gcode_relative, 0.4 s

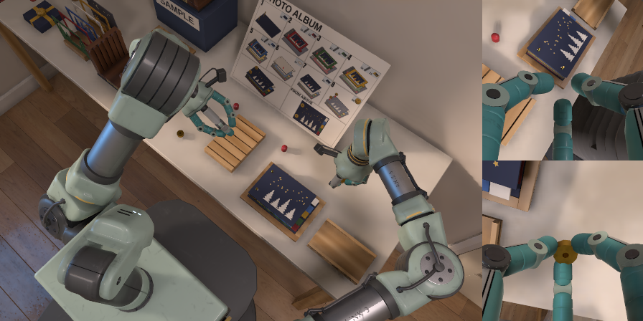R 555 -143 895, 1 0 -100, 98 -18 1, 15, tips 0 -14 146, 15 9 146, -13 8 146. L 408 139 1035, 17 -72 -67, -38 -67 63, 19, tips 0 18 147, 15 -9 147, -15 -9 147. Base. Camera 84 -161 1802, 33 26 -91, 65 -76 2

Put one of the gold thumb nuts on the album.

T1 G91 G1 X-32.2 Y61.4 Z3.9 A0.0 B0.1 C9.3 S0.2
T2 G91 G1 X-0.2 Y0.3 Z0.0 A0.0 B0.0 C0.0 S19.7
